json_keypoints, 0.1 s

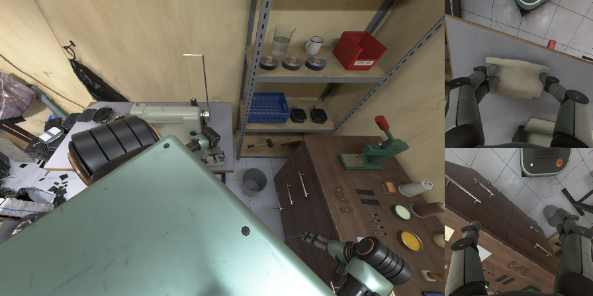R 345 -238 949, 0 0 -100, 0 100 0, 126, tips 0 -75 146, 12 74 147, -12 74 147. L 348 380 840, 1 -1 -100, -86 52 -1, 67, tips 0 43 145, 12 -41 147, -12 -41 146. Camera 100 50 1623, 37 38 -84, 72 -70 0
{"right": {"points": [345.1, -238.2, 1068.9, 344.9, -311.4, 949.0, 344.8, -165.3, 948.8], "thumb": [0.0, -74.9, 145.6], "index": [11.5, 73.6, 146.7], "middle": [-11.5, 73.6, 146.7]}, "left": {"points": [347.0, 380.8, 960.0, 311.0, 402.6, 839.5, 385.3, 357.6, 840.5], "thumb": [0.0, 42.7, 145.4], "index": [11.5, -41.2, 146.6], "middle": [-11.5, -41.3, 146.4]}}

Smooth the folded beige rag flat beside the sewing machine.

{"right": {"points": [345.1, -238.0, 1068.9, 345.0, -311.2, 949.0, 344.9, -165.1, 948.8]}, "left": {"points": [347.0, 380.8, 963.7, 311.2, 402.4, 843.2, 385.3, 357.5, 844.3], "index": [11.5, -41.5, 146.6], "middle": [-11.5, -41.9, 146.4]}}
